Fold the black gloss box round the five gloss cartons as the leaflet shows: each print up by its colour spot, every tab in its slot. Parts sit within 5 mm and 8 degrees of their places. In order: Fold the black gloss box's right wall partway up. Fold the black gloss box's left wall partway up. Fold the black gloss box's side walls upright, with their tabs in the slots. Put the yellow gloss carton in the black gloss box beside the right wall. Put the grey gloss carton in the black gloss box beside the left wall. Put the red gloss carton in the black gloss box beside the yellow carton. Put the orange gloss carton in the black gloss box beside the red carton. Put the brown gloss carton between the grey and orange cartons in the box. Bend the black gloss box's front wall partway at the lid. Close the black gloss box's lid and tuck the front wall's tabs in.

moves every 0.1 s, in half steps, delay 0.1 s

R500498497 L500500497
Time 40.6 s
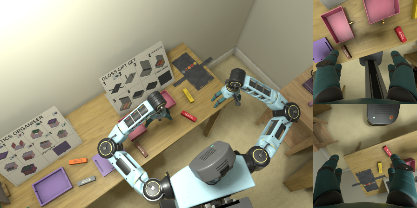C566 R584812399500600499404500472112t519434631i519566631m481566631r481434631e647790370 L495818374499600500596501529112t519566631i519434631m481434631r481566631e442795329

B501497501
B503491505
B505482509
B508472514
B511463518
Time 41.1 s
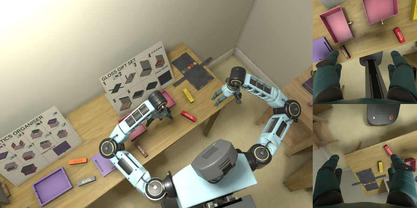C566 R587812403500600500405500469112t519434631i519566631m481566631r481434631e651790376 L499819376500600500595500531112t519566631i519434631m481434631r481566631e447795331

B513456522
B515450525
R501500498 L501498498 B517445528
B518440530
B519437532
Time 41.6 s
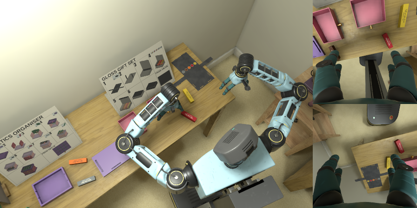C566 R599812423500600499408500460112t519434631i519566631m481566631r481434631e665790402 L514819387499600500592501540112t519566631i519434631m481434631r481566631e467795337

B520435533
B520435532
B520437532
B519439531
B517443529
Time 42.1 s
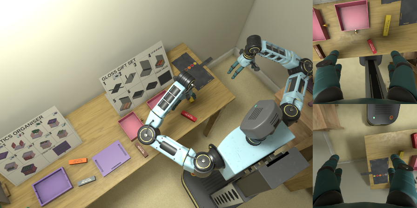C566 R612813449500600499414499449112t519434631i519566631m481566631r481434631e679790436 L531818403499600500586501551112t519566631i519434631m481434631r481566631e490795347

B516448526
B514454523
B511461519
B509470515
B507478511
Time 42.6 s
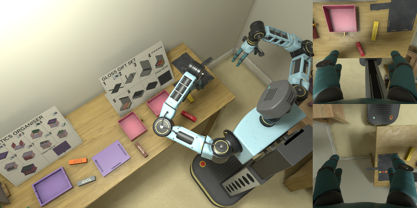C566 R618813467500600499418499442112t519434631i519566631m481566631r481434631e686790459 L542818415499600500582501558112t519566631i519434631m481434631r481566631e505795355

B504487507
hold
hold
hold
hold
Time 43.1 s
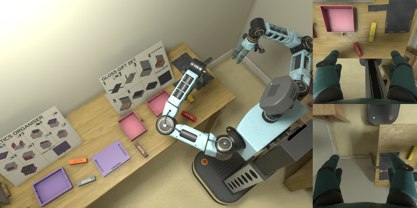C566 R618812469500600499419500441112t519434631i519566631m481566631r481434631e687790463 L542818416499600500581501559112t519566631i519434631m481434631r481566631e507795357

hold
hold
hold
hold
R493508502501482498500t500509500i500491500m500491500r500509500e497492500 L501504506502502501500t500490500i500510500m500510500r500490500
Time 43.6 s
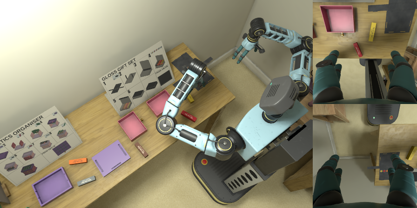C566 R618812470500600499419500441112t519434631i519566631m481566631r481434631e687790463 L543818416499600500581501559112t519566631i519434631m481434631r481566631e507795357

R487518510504464495500t500512500i500488500m500488500r500512500e494484501 L502512517503504502500t500488500i500512500m500512500r500488500e502492504
R481530519506442495500t500511500i500489500m500489500r500511500e492476501 L507522535506506505500t500489500i500511500m500511500r500489500e503480510
R477538525509428494500t500511499i500490499m500490499r500510499e489478502 L507530548510508507500t500489500i500511500m500511500r500489500e505468514
R474542528511418496500t500511500i500489500m500489500r500511500e486492505 L510536557514510508500t500489500i500511500m500511500r500489500e511464516
R473544530512412494500t500511500i500489500m500489500r500511500e484502505 L509540562516512509500t500489500i500511500m500511500r500489500e512470521
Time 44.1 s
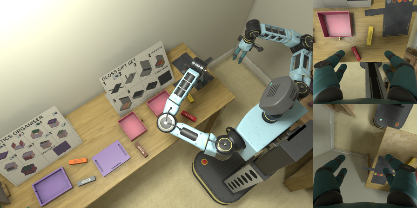C566 R614818474503600504446505416081t519452631i519549631m481549631r481451631e686787463 L544823424496600504583501555081t519548631i519451632m481451632r481549631e508791359

R471546529514410495500t500512500i500488500m500488500r500512500 L508542566516512509500t500489500i500511500m500511500r500489500
R470548527514410498500t500512500i500489500m500489500r500511500 L508542566516514509500t500489500i500511500m500511500r500489500
R470548527513412500500t500512500i500489500m500489500r500511500 L508542566518514509500t500489500i500511500m500511500r500489500
R471546529514412501500t500512500i500488500m500488500r500512500 L510542564518512509500t500488500i500511500m500511500r500489500
R471546529513412502500t500512500i500488500m500488500r500512500 L511542566518512509500t500488500i500512500m500512500r500488500
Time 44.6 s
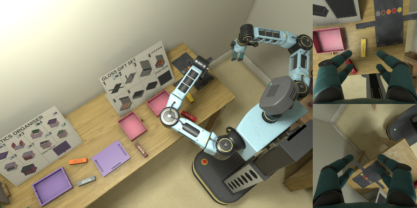C566 R608828480500599513504513401046t519471631i519533631m481533631r481467631e683789464 L545831437491599514588501548047t519530632i519467632m481467632r481533632e511790365

R473546527515410504500t500512500i500488500m500488500r500512500 L510542567517512508500t500487500i500512500m500512500r500488500
R474548528514410505500t500506500i500487500m500487500r500513500 L510542567517514508500t500494499i500513499m500513499r500487499
R473546530512410507500t500505500i500494500m500494500r500506500 L510542567517514508500t500495499i500506499m500506499r500494499
R473546530511410508500t500501499i500497499m500497499r500503499 L508542566518514506500t500497500i500506500m500506500r500494500
R473546530512410511500t500505499i500494498m500494498r500506498 L508542566518512506500t500496499i500505498m500505498r500495498
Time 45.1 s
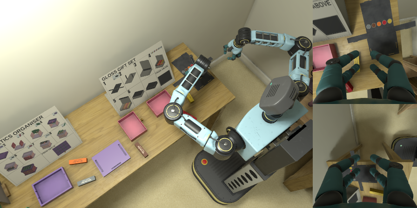C566 R602837486488598517560521422021t519482631i519519631m481519631r481481631e685793463 L547840451488596525592501540021t519518631i519480631m481480631r481520631e516794371

R473546530510412513500t500501500i500499500m500499500r500501500 L508542566520512507500t500499500i500503500m500503500r500497500
R473546530508412513500t500503500i500495499m500495499r500505499 L508544566520512507500t500495499i500507498m500507498r500493498
R472544531506412515500t500499501i500500501m500500501r500500501 L508544566520514507500t500501501i500499501m500499501r500501501
R472546531506410515500t500499500 L508544566518514506500i500499501m500499501r500501501
R472546531504410515500 L510544564518514506500
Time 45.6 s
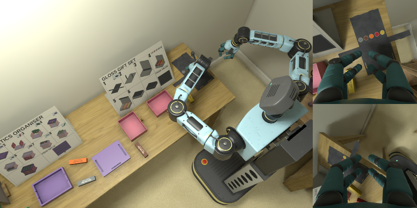C566 R597847492472595508591530471016t519484631i519516631m481516631r481484631e686798463 L549849465487592537595501532015t519516631i519484631m481484631r481516631e521798377

R472546531504412515500 L508542563518512506500t500501500
R471546533501414516500 L507536558518510503500
R470544530499416514500 L506532549515510504500
R475536524499430512500 L504522535
R481526516498448509500 L503514522509506502500
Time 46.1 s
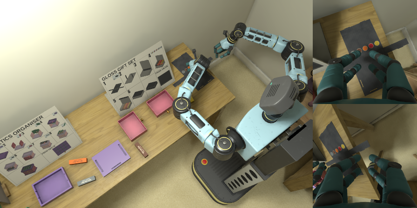C566 R591856498464592488589538525017t519484631i519517631m481517631r481483631e677803464 L550856477487588546597501525017t519517631i519484631m481484631r481517631e527802381

R490516507501470506500 L502508511
hold
R498502499
hold
hold
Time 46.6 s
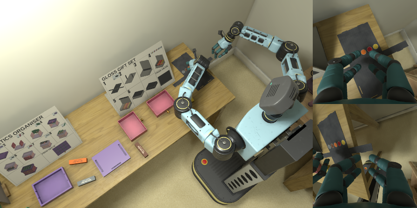C566 R590858499463592484584540537017t519484631i519517631m481517631r481483631e673804465 L550857479488587549597501524017t519517631i519484631m481484631r481517631e528803382

L500498497
hold
hold
R501496496 L501496496
L499496494
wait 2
L501498496
hold
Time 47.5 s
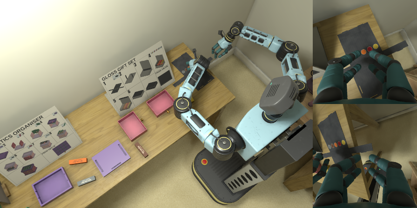C566 R590858499463592484584540537017t519484631i519517631m481517631r481483631e674804465 L551857478487587549597501524017t519517631i519484631m481484631r481517631e527803381

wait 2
R496516499 L500516497
R493534502 L498536499500498500500
R489556504 L497558500
R490564507 L497568500
R490562503 L500564500
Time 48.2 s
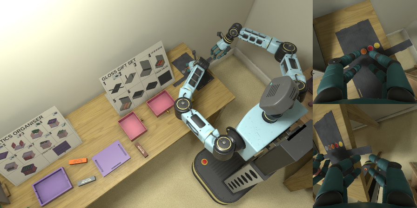C566 R589866500463592483584540537017t519484631i519517631m481517631r481483631e671807464 L550866479487587548597501525017t519517631i519484631m481484631r481517631e529806382

R494550498502500501500 L501552498
R493532492 L500534497
R490516490
R484504485
R478502483
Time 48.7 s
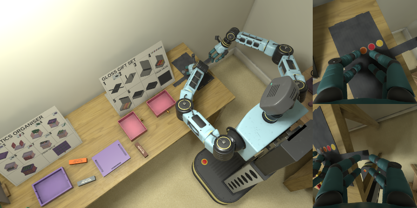C566 R587872499463591484584541537017t519484631i519517631m481517631r481483631e669810464 L550870479487586549597501525017t519517631i519484631m481484631r481516631e530809382

R481498486
R487492490
R492484491i500497499
R493474492500498497500i500495498
R490460490501498496500i500493498 Lr500501501
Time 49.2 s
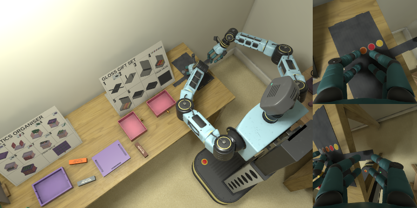C566 R585870498463592484584540537023t519484631i519522632m481517631r481483631e668809464 L550870479487587548597501525017t519517631i519484631m481483631r481516631e530809382

R487448488502498494500i500491498
R480438483503500492500i500490498
R472432477503500492500i500489497
R464432468503500492500i500488497 Lr500502501
R456438462503498492500i500487496
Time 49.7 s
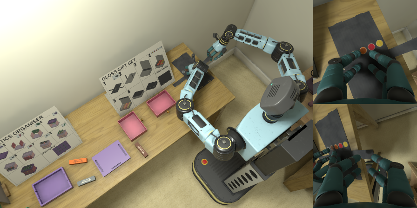C566 R582858495468594487586535538022t519484631i519522632m481517631r481483631e666804465 L550870479487587548597501525017t519517631i519484631m481483631r481516631e530809382

R449444457503498490500i500487497 L500508497
R445452454502498491500i500487497e452472501
R445464454502500491500 Lr500503501
R449474457502500494500
R461482469i500499501
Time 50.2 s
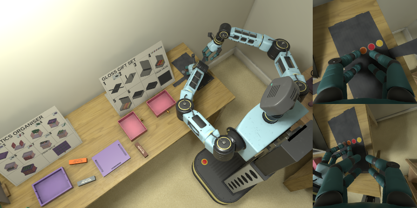C566 R572849487474596489588528539008t519484631i519508628m481517631r481483631e658799466 L550870479487587548597501525017t519517631i519484631m481484631r481516631e530809382

Ri500502502
R506496502i500505502
R529506521498498503500i500507502 Lm500499501
R548518536496500505500i500507501
R555530543497500508500i500506501 L501504498
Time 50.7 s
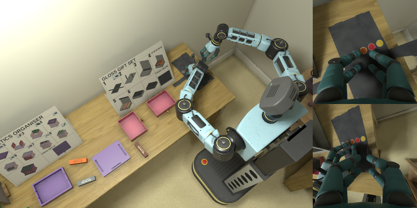C566 R573849488473596488587529539014t519484631i519513630m481517631r481483631e659799466 L550870479487587548597501525017t519517631i519484631m481484631r481517631e530809382

R557534544497500508500i500505501 L501488496500498500500
R552534541497500508500i500504501 L499470494
R537522527i500502501 L499466494501498498500r500502501
Ri500499500 Lr500499500
R509502502i500499500
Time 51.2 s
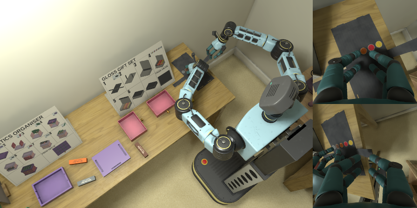C566 R582854495469594486586534538018t519484631i519518631m481517631r481483631e666802466 L550866479487587548597500526017t519517631i519484631m481483632r481518632e529807381

L498496496m500501499
hold
hold
hold
hold
R503482500502498501500 L491488488496490495500
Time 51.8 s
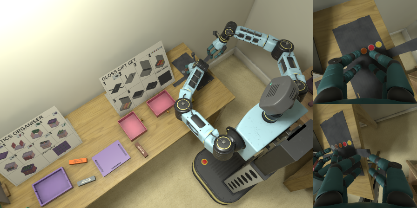C566 R583854496469594487586534538018t519484631i519517631m481517631r481483631e666802466 L550866479487587548597500526017t519517631i519484631m481484631r481517632e529807381

R502468501504494501500 L482480477493480490500
R486464492513486500500 L474476468489472484500
R467472481522478497500 L469478462487468480500
R451488471530472497500 L465482459488464479500
R445500470533468499500 L465486459489464477500
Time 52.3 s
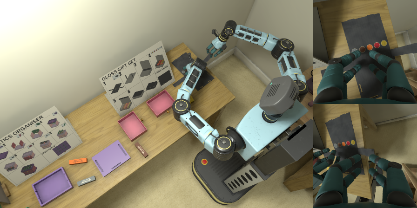C566 R579850494471595493582529550018t519484631i519517631m481517631r481483631e664800466 L545862473488591540590493543017t519517631i519484631m481484631r481517632e525805379

R443510466533466502500 L467488458491464476500
R443520466535466503500 L467488458492464474500
R443524463535466506500 L467488458493462475500
R443524463534466508500 L467490458495462474500
R445526464533466509500 L465490459495464474500
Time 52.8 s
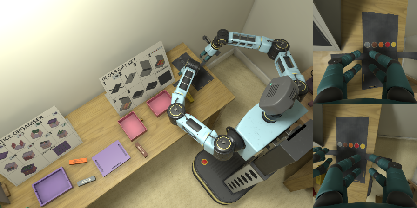C566 R568854489469595508567516573018t519484631i519517631m481517631r481483631e659800466 L539860465495594534574481564017t519517631i519484631m481484631r481517632e519806373

R446526465533468512500 L465490459497464473500
R445526467532468514500 L465490459499464474500
R448524466529468514500 L467492458501464476500
R456522472525472513500 L465496457502464474500
R468516476519480511500 L463500455503464475500
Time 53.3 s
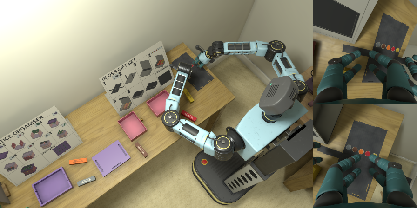C566 R557859483458589520549503587018t519484631i519517631m481517631r481483631e656803465 L532859457503594533552470580017t519517631i519484631m481484631r481517632e513807364

R481508486512488507500 L465506457505464474500
L468510459505466476500
R498500496 L475512467504472481500
L481510476505478486500
hold
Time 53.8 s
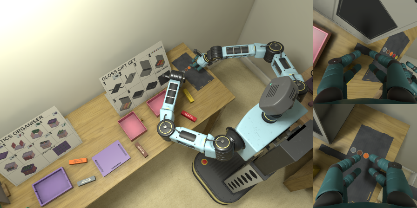C566 R554860481455586522544500590018t519484631i519517631m481517631r481483631e655804464 L526860450510592538528461588017t519517631i519484631m481484631r481517632e508810354

L496502492
hold
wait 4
R503500500 L503500500
R504500501
hold
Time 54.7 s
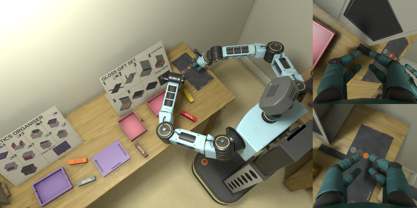C566 R554860482455586522544500590018t519484631i519517631m481517631r481483631e655804464 L525861450510592539525460588017t519517631i519484631m481484631r481517632e508810352

L501500498
hold
hold
R500512497 L500512500
R500528497 L498526503
R498544496 L498540503
